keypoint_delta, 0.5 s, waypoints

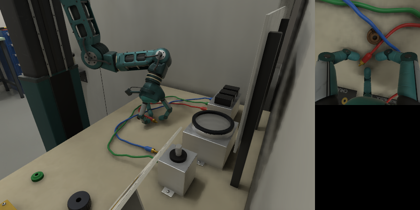R -19 424 655, 4 100 -3, 63 0 77, 41, tips 0 -29 137, 25 14 136, -25 14 136. Base. Camera 429, 0 48 88, 100 1 0

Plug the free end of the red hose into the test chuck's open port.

R499508500504500503498500496t500500500i500500500m500500500 B500500500
